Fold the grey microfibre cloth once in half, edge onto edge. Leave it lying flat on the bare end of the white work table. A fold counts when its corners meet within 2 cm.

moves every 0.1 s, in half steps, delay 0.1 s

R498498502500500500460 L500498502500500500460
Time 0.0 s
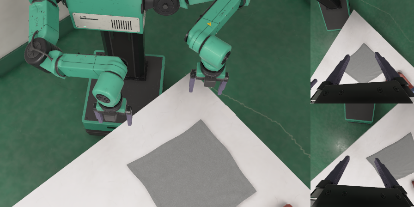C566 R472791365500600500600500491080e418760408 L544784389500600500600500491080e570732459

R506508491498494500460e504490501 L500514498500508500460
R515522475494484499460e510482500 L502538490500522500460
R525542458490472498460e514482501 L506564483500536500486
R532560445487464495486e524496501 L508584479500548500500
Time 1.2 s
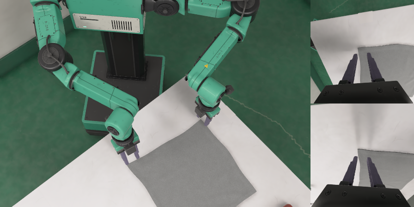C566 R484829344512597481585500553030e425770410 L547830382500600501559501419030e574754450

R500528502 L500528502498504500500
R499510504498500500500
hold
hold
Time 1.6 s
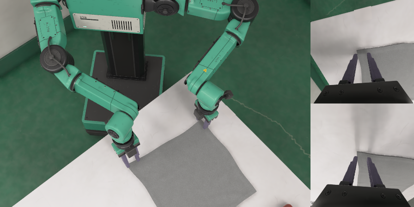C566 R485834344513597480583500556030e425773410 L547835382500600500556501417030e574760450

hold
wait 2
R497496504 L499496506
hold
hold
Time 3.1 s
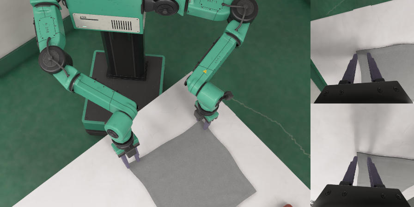C566 R485836344515596478583500556030e424775411 L547837382500600500556500417030e574761450

R500508502 L500508502
R497510504 L500510502
R498510502 L500510502
R498510502 L500508502
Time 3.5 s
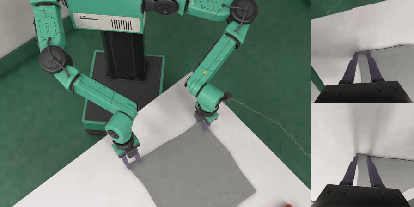C566 R485839344515596478583500556030e424775411 L547839382500600500556500417030e574763450

R498508502 L497508504
R498510502 L497510504
R498498502 L500498502
hold
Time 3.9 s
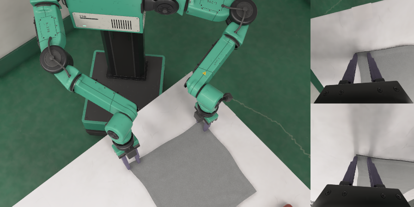C566 R485840344516596477583500556030e425775411 L548841382500600499556499417030e574764450

hold
L497498504
R499498504
hold
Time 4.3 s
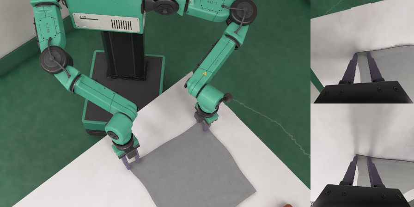C566 R485840344515596478583500556030e424775411 L548840382500600499556500417030e574764450

R500500502500500500493 L499500504500500500493
R503502505
R507504506 L499502504
R507504507498500500493 L500502502500500500493
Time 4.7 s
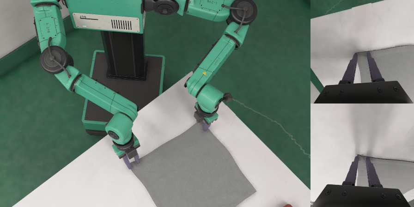C566 R485840344515596477583500556023e425775411 L547840382500600499556500417023e574763450

R509504508 L500502502
R507504507500500500494 L500502502500500498494
R507506507 L500504502
R503506505502500500497 L500504502500500500497
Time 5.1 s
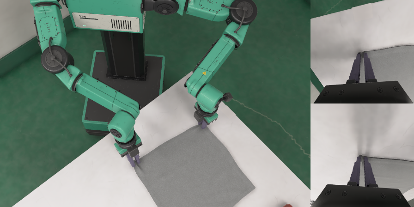C566 R487840345515596476583501556010e425776411 L547840382500600499556499417010e574764450

hold
R500506502500500500497 L500502502502500500497
hold
hold
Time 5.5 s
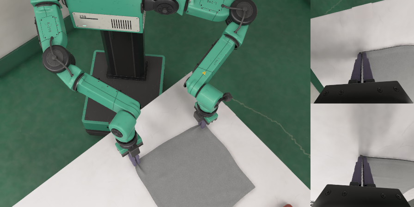C566 R488840345515596477583501556004e426776411 L547840382500600499556499417004e573765450

R494490509 L496488509502500500500
R486472518498500498500 L490470516506500501500
R477452530496500497504 L482452527508500502504
R466440544496500497500 L473440539510500502500
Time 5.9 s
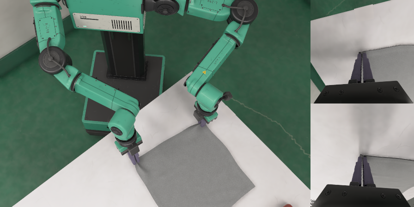C566 R487838346516596476583501556004e421776411 L547838383500600501556501417004e574761450

R460440553496500499500 L469440549512500502500
R460448555496500499500 L467446550512500502500
R458454557496500499500 L465454552512500502500
R455460558496500499500e432492513 L464458556512498502500
